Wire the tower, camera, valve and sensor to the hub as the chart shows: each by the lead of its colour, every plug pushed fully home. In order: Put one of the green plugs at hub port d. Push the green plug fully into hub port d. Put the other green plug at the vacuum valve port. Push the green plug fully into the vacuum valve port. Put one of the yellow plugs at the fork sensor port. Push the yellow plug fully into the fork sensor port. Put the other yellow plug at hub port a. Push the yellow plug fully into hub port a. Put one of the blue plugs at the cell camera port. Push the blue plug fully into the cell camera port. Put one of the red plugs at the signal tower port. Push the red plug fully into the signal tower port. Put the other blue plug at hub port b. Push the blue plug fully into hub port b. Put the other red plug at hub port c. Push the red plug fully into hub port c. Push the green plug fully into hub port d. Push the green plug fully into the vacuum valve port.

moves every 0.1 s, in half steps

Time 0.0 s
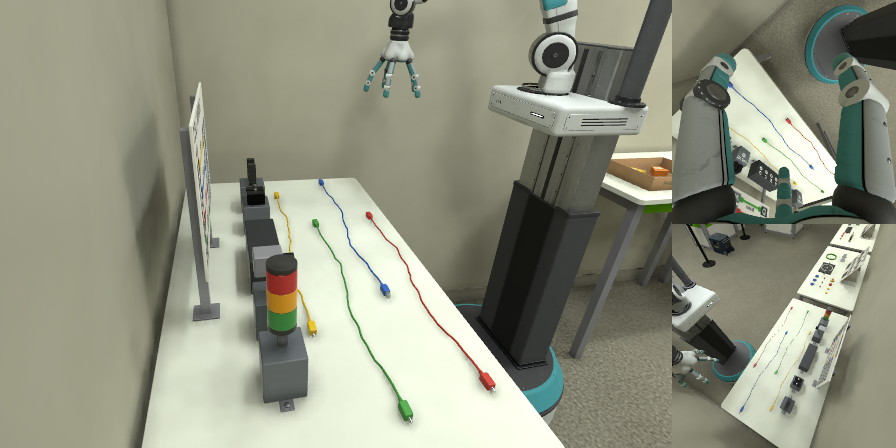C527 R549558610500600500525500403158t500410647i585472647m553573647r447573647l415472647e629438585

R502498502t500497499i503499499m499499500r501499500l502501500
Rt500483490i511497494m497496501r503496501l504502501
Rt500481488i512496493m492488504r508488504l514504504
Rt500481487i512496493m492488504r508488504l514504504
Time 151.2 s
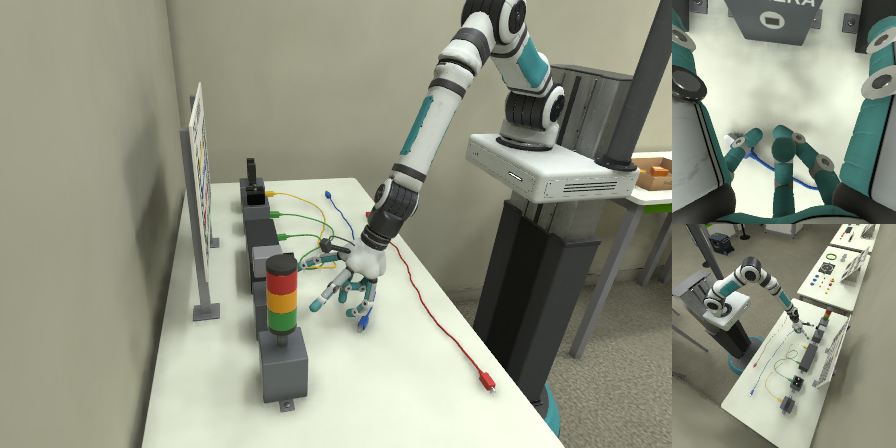C527 R509641435462592492550528582085t500375622i611464630m496496637r512483593l465488647e576500480

R498498504
hold
hold
Rl502501500
Rm504504501l507503500
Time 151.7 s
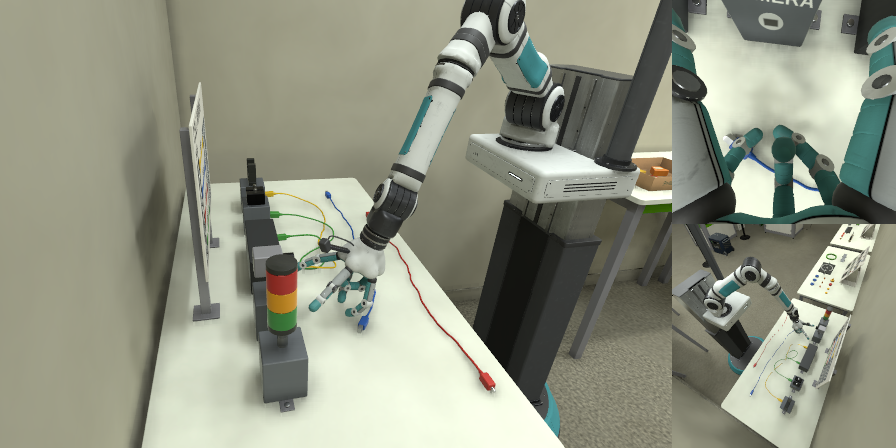C527 R508641435461592492550528582085t500375622i611464630m496497637r512483593l466488647e575500480

hold
Rm504504501l506502500
Rm504505501
Rm504505502
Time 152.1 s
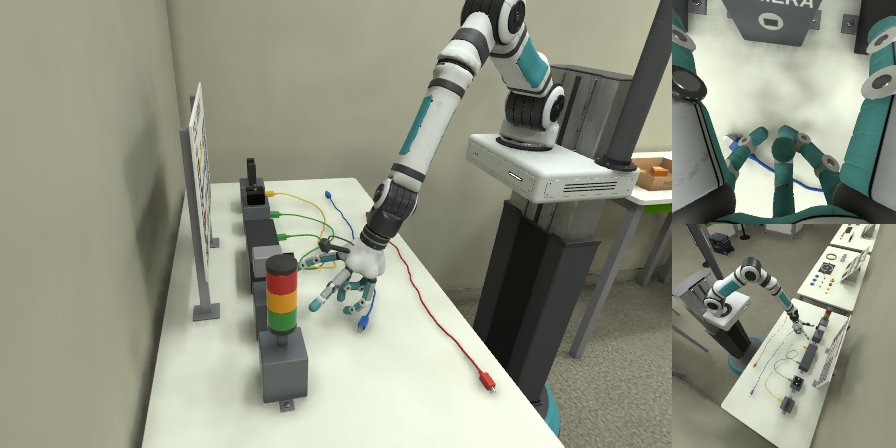C527 R508641435461592492550528582082t500375622i611464630m501502638r512483593l472491647e575500480

Rm505506503
Rm505507504
Rm505507504
Rm505507503
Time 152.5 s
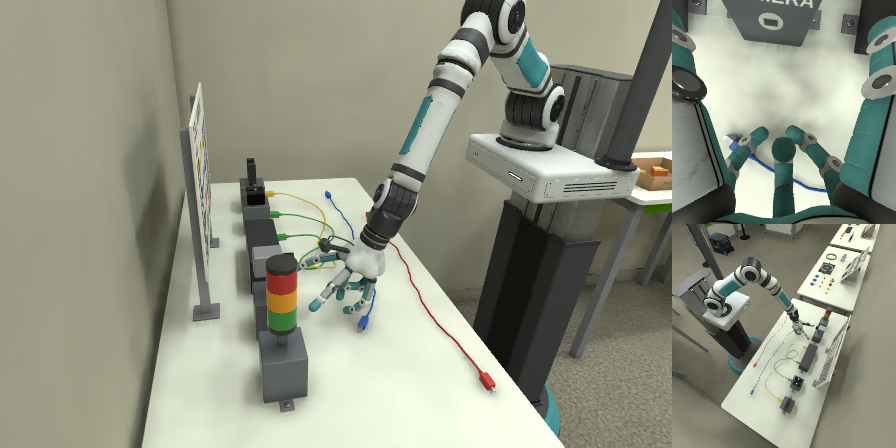C527 R508641435461592492550528582089t500375622i611464630m507509642r512483593l473491647e575500480

Rm505507503
Rm505507503
Rm505507503
R502496502500498500500m505507502
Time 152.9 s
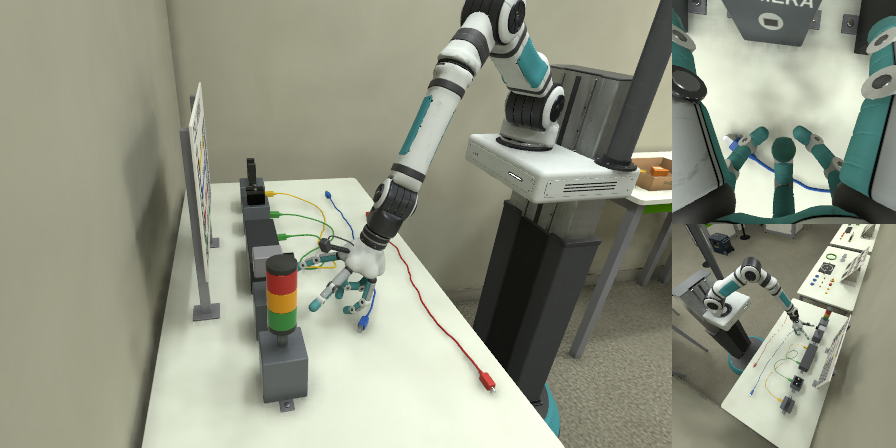C527 R508641435462592492550528582095t500375622i611464630m512517645r512483593l473491647e575500480

R508490499498494500500m505507502
R514486496496488500500
R516486496492480499500
R514488496490474499500
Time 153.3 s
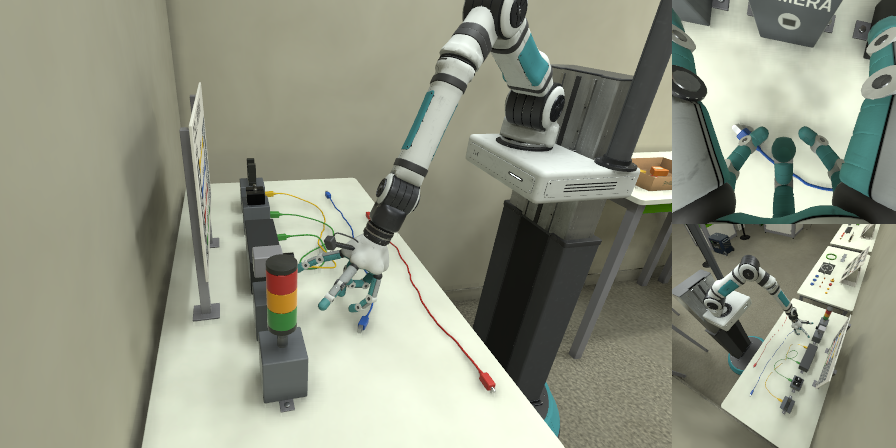C527 R511639434463592484541531586100t500375622i611464630m516522647r512483593l473491647e576497482

R512492501488472501500
R514494500488472501500
R514496498486472504500
R514498498487472506500
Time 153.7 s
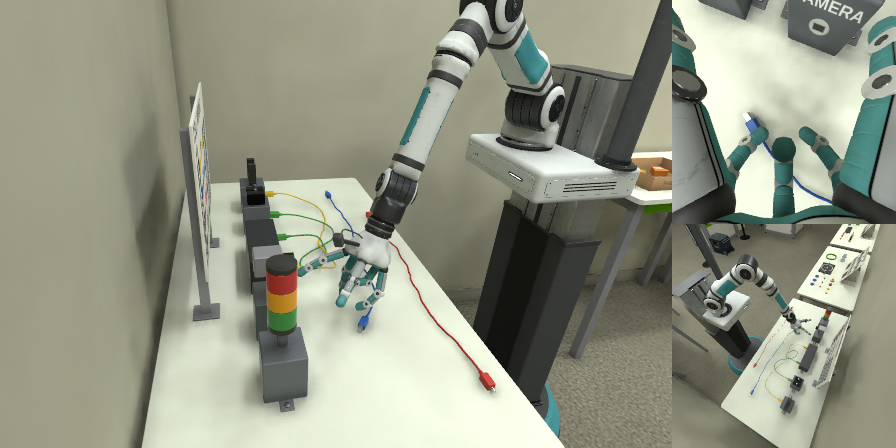C527 R513638433467589469521540589100t500375622i611464630m516523647r512483593l473491647e575495485

R514500498487472508500
R514500498487472510500
R514500498487474510500
R516500498487474510500
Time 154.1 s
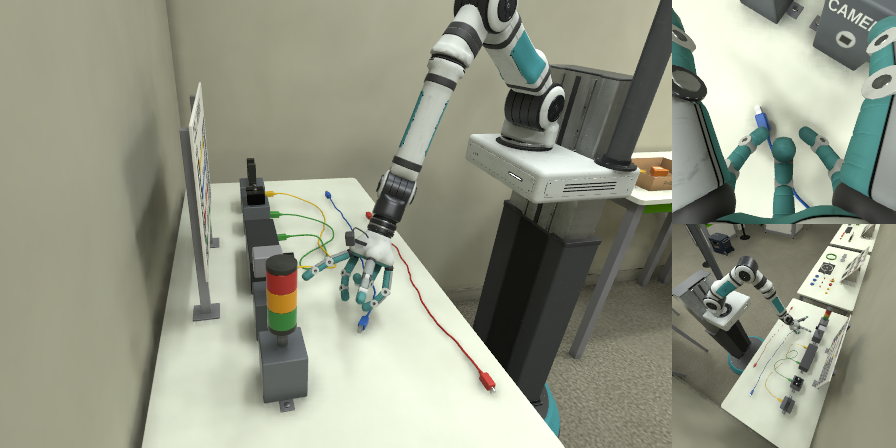C527 R516638431468583454500549587100t500375622i611464630m516523647r512483593l473491647e573495488

R516500498487474512500
R516500498485476514500
R518502496486476516500
R520504496488478516500
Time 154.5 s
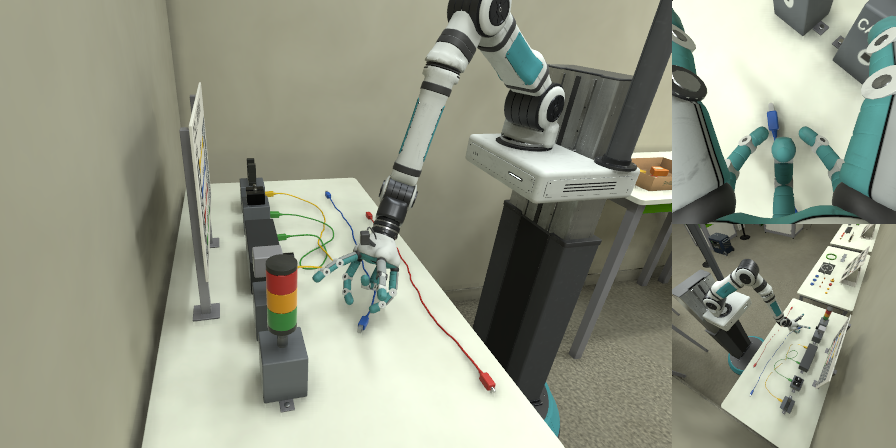C527 R519639430470575441479555581100t500375622i611464630m516523647r512483593l473491647e571497489

R519506494491482511500
R519506494493486509500
R514502496
hold
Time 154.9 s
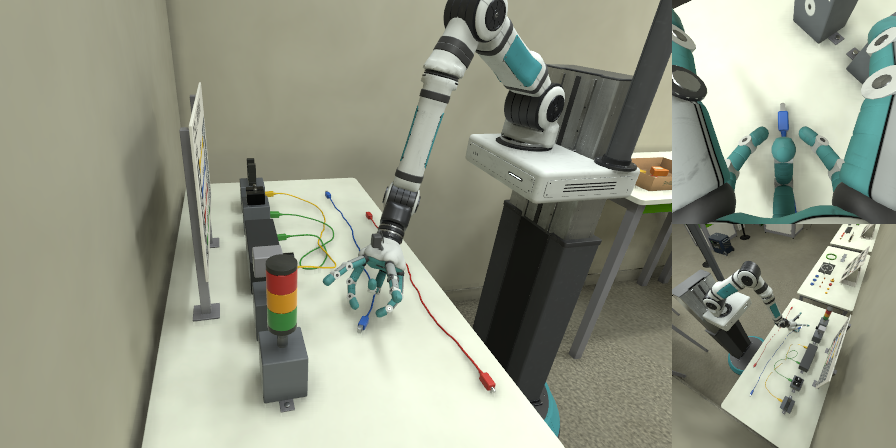C527 R522640428471571436470557576100t500375622i611464630m516523647r512483593l473491647e569499488

hold
hold
R493502495500498500500
R486508487
R486512487500498500500
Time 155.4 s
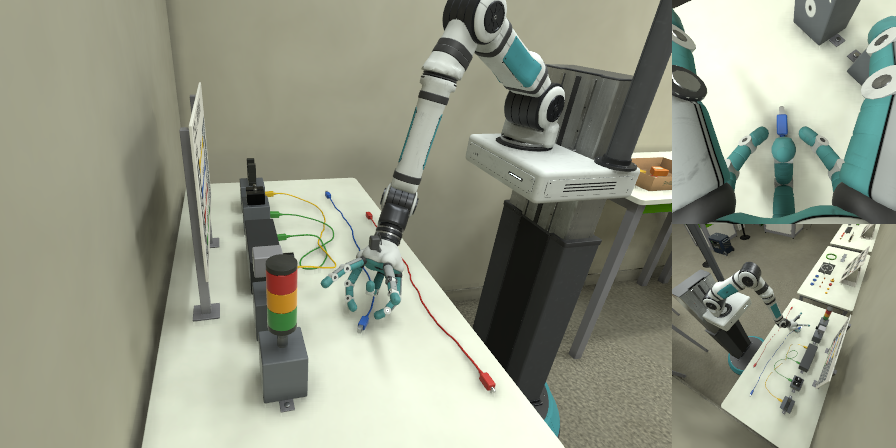C527 R521641427472571435469557576100t500375622i611464630m516523647r512483593l473491647e568501488

R489512491
R494512497
R496508500
R496506502
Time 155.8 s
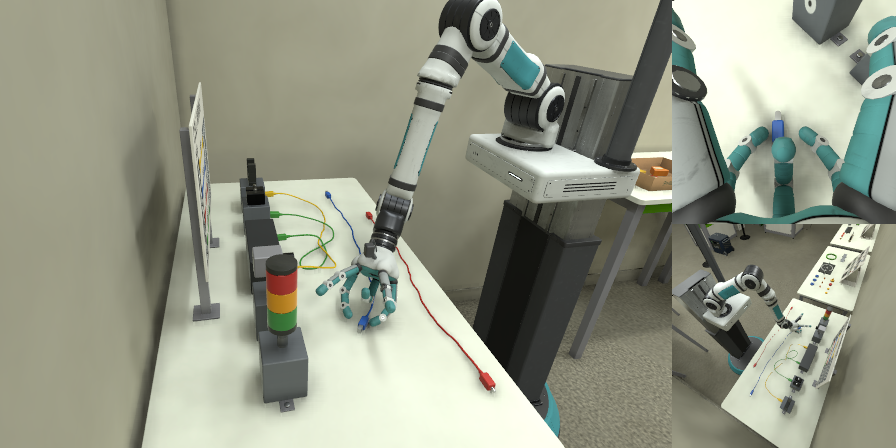C527 R519644425472571435469557576100t500375622i611464630m516523647r512483593l473491647e567504487

R496504504
R496502504
R496498504
hold
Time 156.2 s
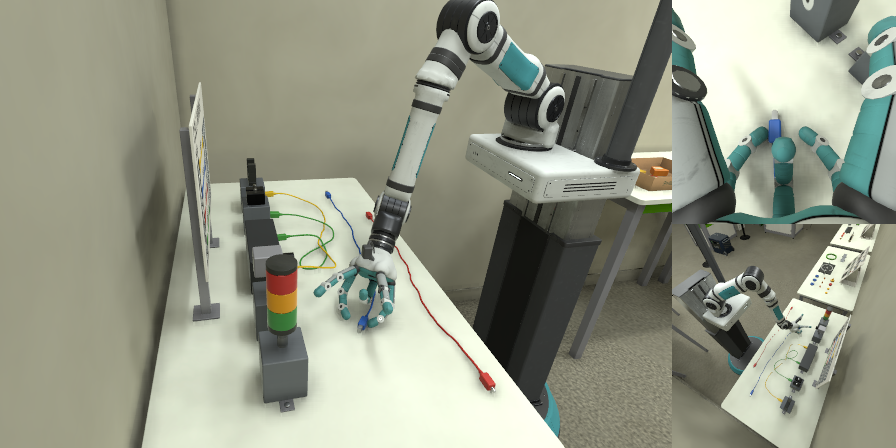C527 R518645426472571435469557576100t500375622i611464630m516523647r512483593l473491647e566505487

R498496502
R498496502
R500494502
R500494504
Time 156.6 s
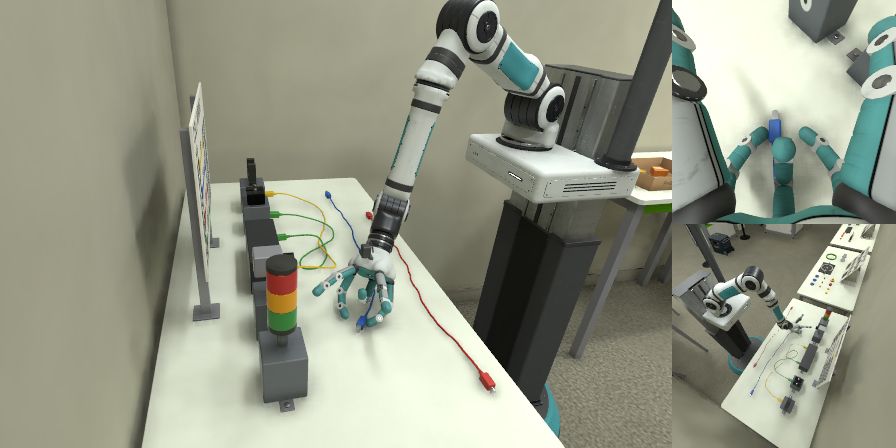C527 R517644426472571435469557576100t500375622i611464630m516523647r512483593l473491647e566505487

R498494504
R498494504
R498494502
R498494504
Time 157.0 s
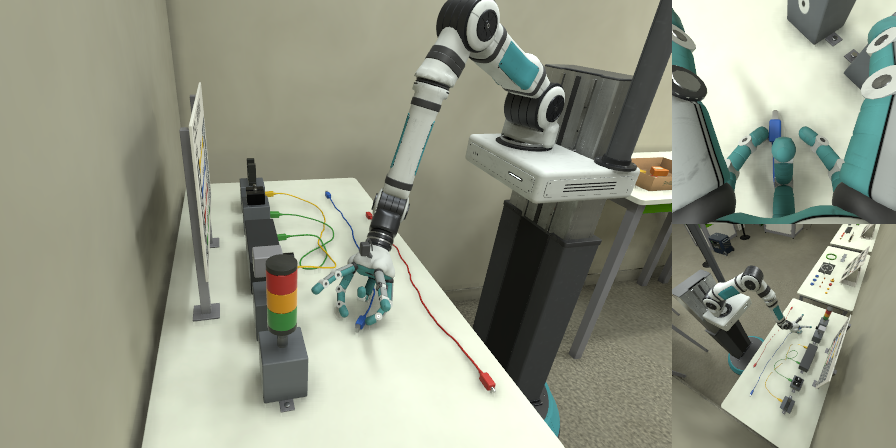C527 R517643426472571435469557576100t500375622i611464630m516523647r512483593l473491647e566504488

R496494504
R498494504
R498494504
R498496504
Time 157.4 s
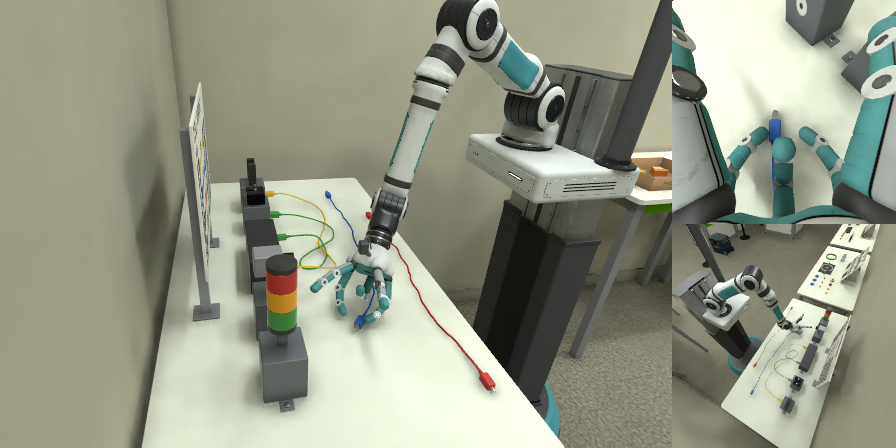C527 R516643426472571435469557576100t500375622i611464630m516523647r512483593l473491647e566504488

R498496504
R498496502
hold
hold
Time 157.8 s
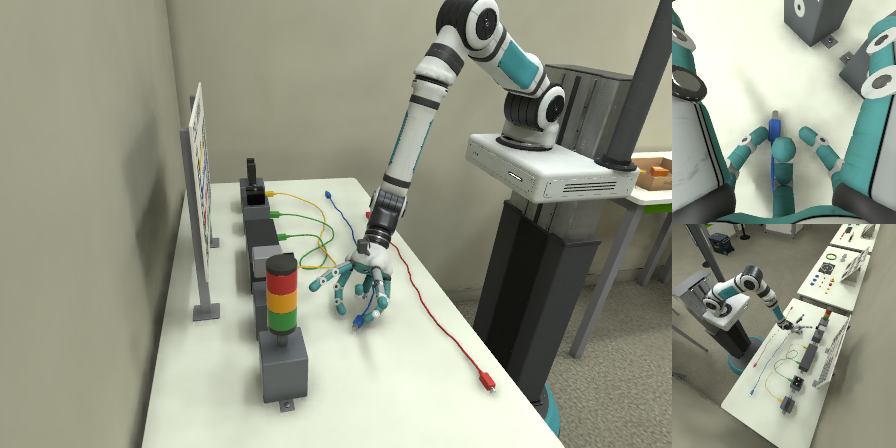C527 R515642426472571435469557576100t500375622i611464630m516523647r512483593l473491647e566504489

hold
R500496504
R498496504
R496496504
